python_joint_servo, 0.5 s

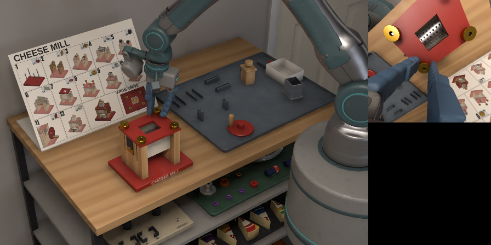R joints -36 33 105 0 36 87, 487 332 153, 8 6 -99, 77 62 11, 24. Torso joints 269. Base. Camera -759 1073 1165, 67 -46 -59, -56 -83 1
arm.servo_j([-0.629, 0.576, 1.832, 0.003, 0.623, 1.518])
arm.gripper.move(0.024)
torso.move(0.269)
base.move(0.000, 0.000, 0.000)

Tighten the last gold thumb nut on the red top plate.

arm.servo_j([-0.637, 0.576, 1.832, -0.041, 0.621, 1.786])
arm.gripper.move(0.000)
